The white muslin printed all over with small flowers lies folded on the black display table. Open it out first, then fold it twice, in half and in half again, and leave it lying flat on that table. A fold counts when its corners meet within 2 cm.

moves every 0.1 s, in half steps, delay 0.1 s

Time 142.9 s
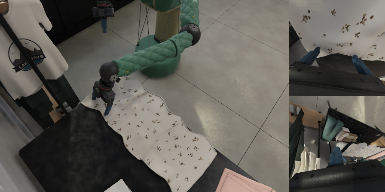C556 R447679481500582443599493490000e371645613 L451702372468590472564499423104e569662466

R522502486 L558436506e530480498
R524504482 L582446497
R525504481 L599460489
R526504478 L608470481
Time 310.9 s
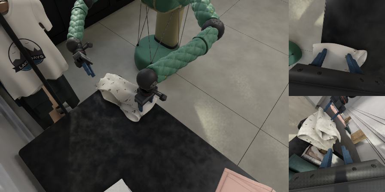C556 R435696415554523419470415456030e397689587 L507706375500600500433500426063e596656467

R504502502519508470500
R504502505519508470500
R504500505521508469503
R503502503519508470500
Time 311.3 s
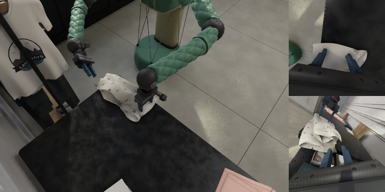C556 R436697415555522419450431447030e396688587 L507706375500600500433500426063e596656467

R503502503519508470500e514496485
R503502503519508470500
R501498504519510470500
R504502505522508470500
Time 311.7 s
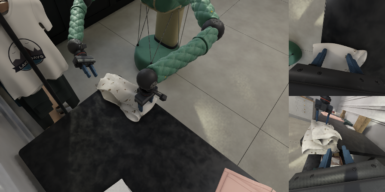C556 R436699415554522419434451443033e395685587 L507706375500600500433500426063e596656467

R503500503520508472500
R503498503513506481500
hold
hold
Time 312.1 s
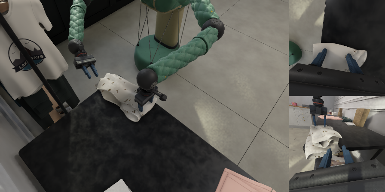C556 R437699415554522419426467441033e395684587 L507706375500600500433500426063e596656467

R500496503
hold
R500496503
hold
R501496502
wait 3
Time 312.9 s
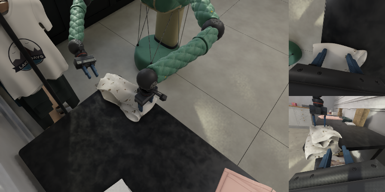C556 R437699415554522419426467441033e395684587 L507706375500600500433500426063e596656467

R503494500492496512503
R507492499484494522505
R509492498481492527500
R509492498481492527500
